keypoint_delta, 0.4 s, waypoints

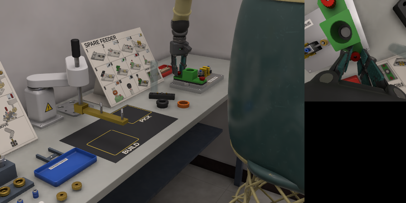R 128 523 1649, -1 100 0, -96 -1 -27, 24. Base. Camera 1449, 0 38 92, 100 0 0

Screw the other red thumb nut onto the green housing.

R500500499488500468517501534 B500500500
